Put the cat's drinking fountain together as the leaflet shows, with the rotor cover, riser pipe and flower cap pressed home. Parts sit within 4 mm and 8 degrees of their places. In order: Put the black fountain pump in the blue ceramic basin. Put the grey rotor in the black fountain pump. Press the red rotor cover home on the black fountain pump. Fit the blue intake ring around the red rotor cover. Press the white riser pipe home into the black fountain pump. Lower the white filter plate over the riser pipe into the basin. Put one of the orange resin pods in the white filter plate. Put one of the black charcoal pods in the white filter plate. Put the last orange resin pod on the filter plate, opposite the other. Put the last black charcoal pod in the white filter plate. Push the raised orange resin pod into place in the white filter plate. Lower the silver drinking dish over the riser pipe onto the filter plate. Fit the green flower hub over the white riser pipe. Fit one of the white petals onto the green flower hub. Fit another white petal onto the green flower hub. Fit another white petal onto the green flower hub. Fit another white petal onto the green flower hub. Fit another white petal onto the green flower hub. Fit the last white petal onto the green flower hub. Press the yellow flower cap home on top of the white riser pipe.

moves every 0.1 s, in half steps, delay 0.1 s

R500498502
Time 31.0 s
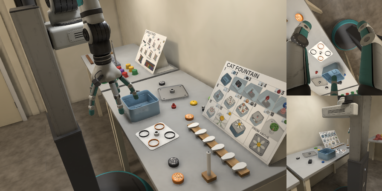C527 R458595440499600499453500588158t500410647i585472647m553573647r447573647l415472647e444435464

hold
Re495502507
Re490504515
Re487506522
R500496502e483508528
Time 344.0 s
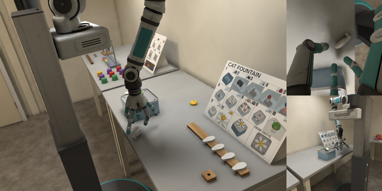C527 R475653489500600500426500567053t500466647i612464630m520528647r480528647l414472647e513496487

hold
hold
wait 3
R497498501
hold
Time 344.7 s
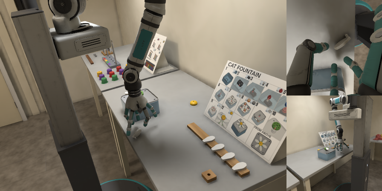C527 R475653489500600500425500567053t500466647i612464630m520528647r480528647l414472647e513497487

hold
hold
R504512493
R507526490
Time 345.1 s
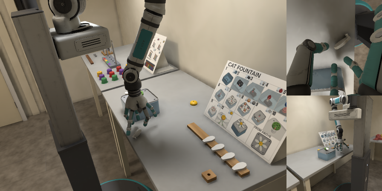C527 R475654489500600500425500566053t500466647i612464630m520528647r480528647l414472647e514498487

R509530490
R506528494500498500500
R506522496
R501514496
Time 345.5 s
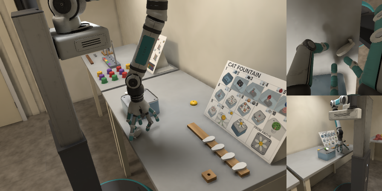C527 R477661487500600500425500566053t500466647i612464630m520528647r480528647l414472647e514503484

R504506495
R507502490
R510498489
R512498489
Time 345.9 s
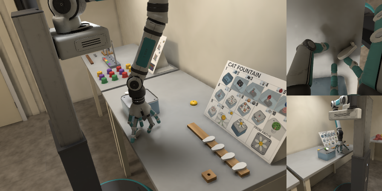C527 R478661485500600500425500566053t500466647i612464630m520528647r480528647l414472647e514504482

R512498489
R509498490
R505492491
R498488493
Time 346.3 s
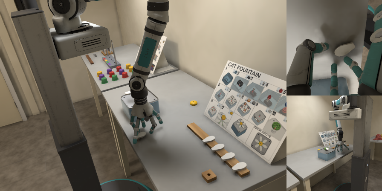C527 R481661484500600500425500566053t500466647i612464630m520528647r480528647l414472647e514503480

R485486493
R477486493
R475490492
R475494492
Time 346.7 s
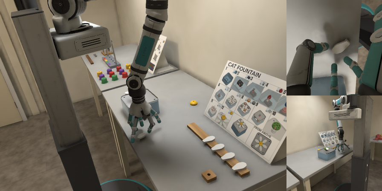C527 R477658482500600500425500566053t500466647i612464630m520528647r480528647l414472647e513501476

R483498494
R490500497
hold
hold
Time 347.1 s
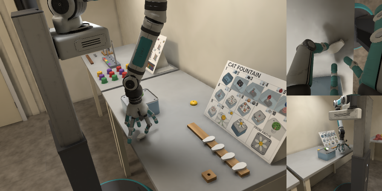C527 R475658481500600500425500566053t500466647i612464630m520528647r480528647l414472647e513501474

hold
R501506496500492500500
R504512493500484500500
R504518493500484500500
R504520495500488500500
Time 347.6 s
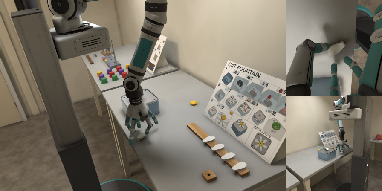C527 R476660480500600500420500560053t500466647i612464630m520528647r480528647l414472647e513504473

R501520498
R499518497
R498512499
R498506499
